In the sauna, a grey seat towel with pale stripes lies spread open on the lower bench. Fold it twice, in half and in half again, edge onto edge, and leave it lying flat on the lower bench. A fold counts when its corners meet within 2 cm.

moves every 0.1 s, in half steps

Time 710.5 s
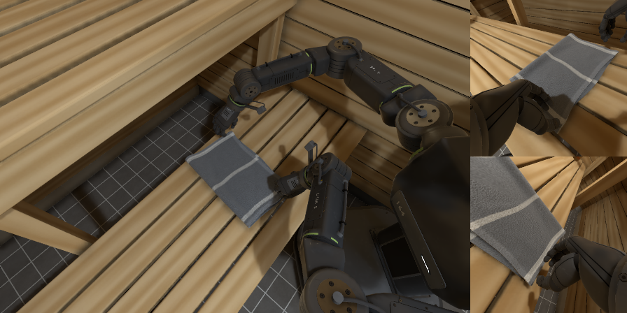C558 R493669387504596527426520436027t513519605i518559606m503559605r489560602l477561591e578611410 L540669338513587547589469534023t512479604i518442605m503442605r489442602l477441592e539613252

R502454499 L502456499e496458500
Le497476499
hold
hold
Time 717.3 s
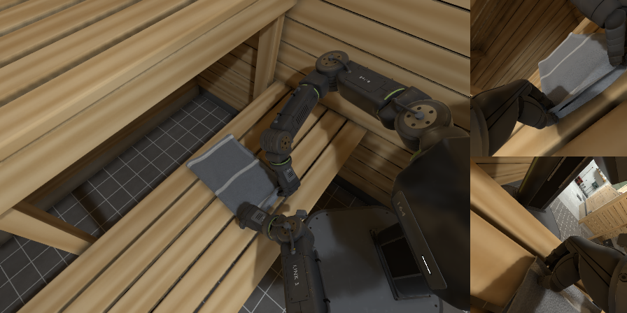C558 R541682336488599500567508427010t512520605i518545606m503541607r489538602l477540592e574621406 L512682309483598507576517437004t512473606i518456606m503456607r489461603l476460592e538615220

Rt501504500i500495499 L501504497t502480494i499511496m501506497
R502502499t501511498i499495498m501495497 Lt502478493i499511496
Rt502517497i499495498m501494497
Rt502520495i499492497m501493496 Li498511496m501507497
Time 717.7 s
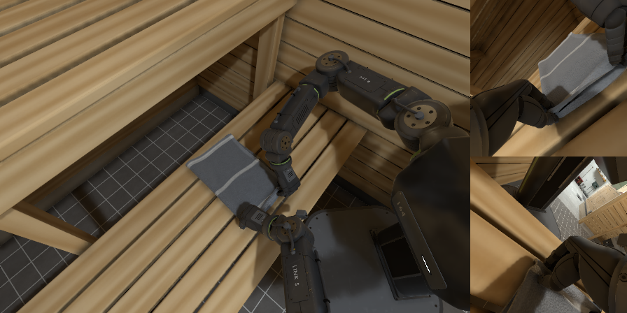C558 R541682336488599501567509426006t512522605i517541605m503540606r489538602l477540592e574621406 L512682309483598507576517437002t513472606i518457606m503456606r489461603l476460592e538615220

hold
Rt502519495
Ri499492497
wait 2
R505478493500500500500 L505478493
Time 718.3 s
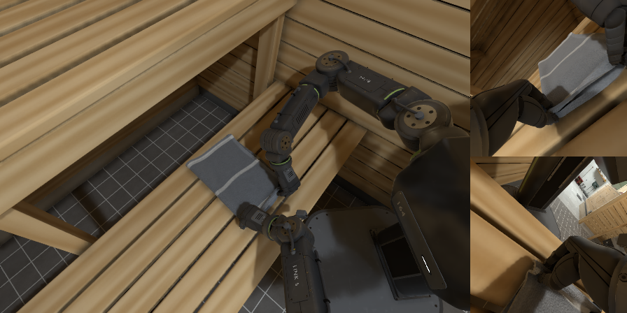C558 R541682336488599501567509426004t512523605i517540605m502539606r489538602l477539592e574621406 L512682309483598507576517437002t512471606i518457606m504456606r489461603l476460592e538615220

R513450486 L512450487
R519412477503500501500 L519412479e498436470
R527390473505500504500i500491496 L525390474501500497500
R520408478t503518495 L522408477
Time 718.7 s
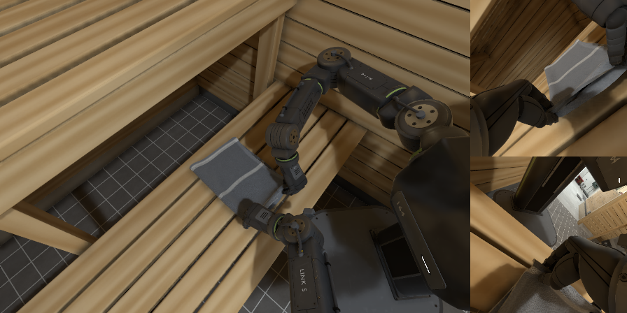C558 R544670333487599502567510427004t512524605i518541605m502539606r489538602l477539592e574618407 L514670306484598508576517437002t512471606i517457606m504457606r489461603l476460592e538608217

L515442486
hold
R504492498
hold
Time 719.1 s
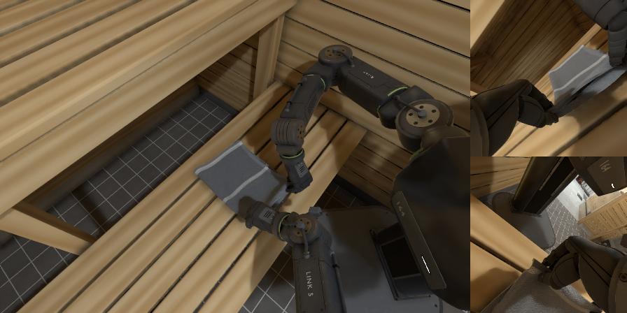C558 R545665332486599502567511427003t512524605i519541605m502539606r489538602l477539592e573616407 L516665305485599508576516437002t512471606i517457606m504457606r489461603l476460592e538603214

hold
R512454487501502502500 L510454488
R519410479504502503500e481464498 L518412477501500497500e509436473
R523372475505502504500e474442498 L520374474e515410468
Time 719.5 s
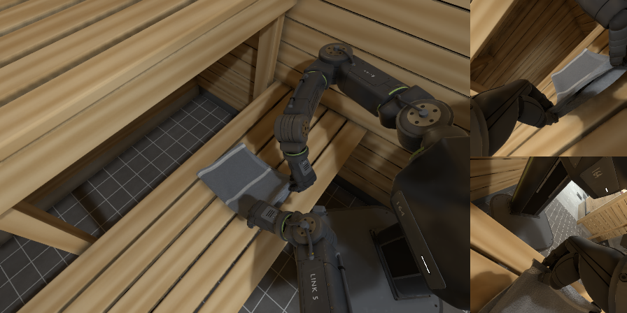C558 R546658330485599503566512426003t512524605i519541605m502539606r489538602l477539592e573615407 L517658303485599508576516437002t512471606i517457606m504457606r489461603l476460592e539600213

R517370485507500505500e474432498 L515370481501500497500e518406473
R488412515507500505500e493438504 L486410516500500496500
R457468551506500504500e514452511 L454466550
R433526575505502504500e527476513 L431524576502500495500
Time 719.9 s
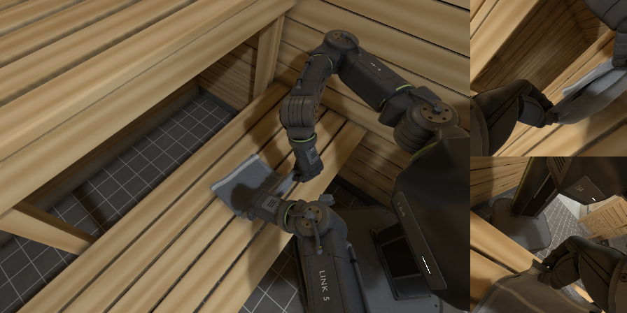C558 R545645331482598506566517427003t512524605i519541605m502539606r489538602l477539592e571605407 L516645304487599508576515437002t512471606i517457606m504457606r489461603l476460592e540589212

R427564582504502503500e526496511 L425564581
R435582571505502504500 L435582571
R449584558 L446586557
R464572543505500504500 L463574541
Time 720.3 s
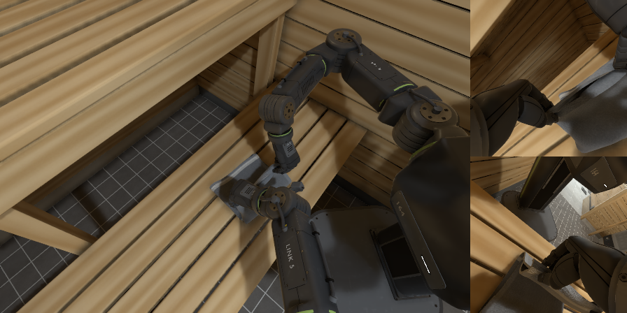C558 R533657344481598508565519426003t512524605i519540605m502539606r489538602l477539592e574605409 L504656317489599508577513437002t512471606i517457606m504457606r489461603l476460592e537596224

R477556530 L476558528
R489534517 L486536516502498499500
R495518507
hold
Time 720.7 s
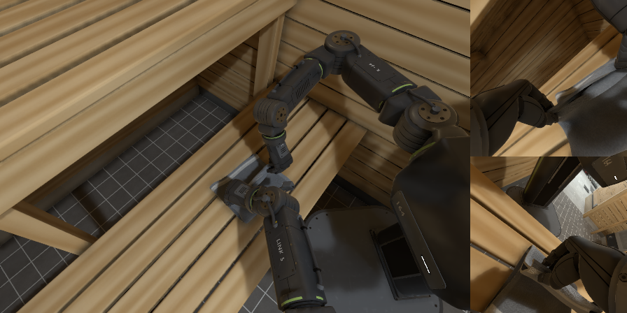C558 R531663347480598509565520427003t512524605i519540605m502539606r489538602l477539592e574606409 L502662320490599509577513438002t512471606i517457606m504457606r489461603l476460592e536602229

L502502499501500502500
L502500499
hold
hold
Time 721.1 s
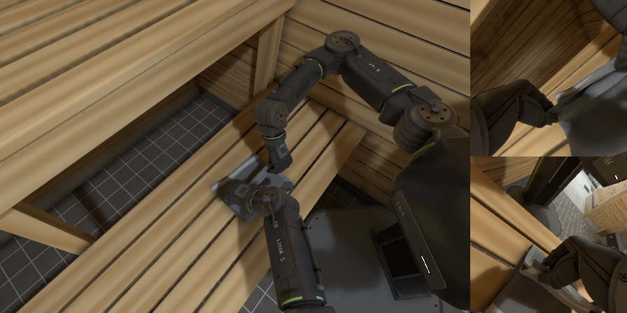C558 R531663347480598509565520427003t512524605i519540605m502539606r489538602l477539592e574607409 L502663320489599509577514438002t512471606i517457606m504457606r489461603l476460592e536602229

R493508508499500498500 L491510509
R484520517496500497500 L480522519
R470536529495500496500 L465538533500502500500
R463546537493500495500 L457548544e504554556
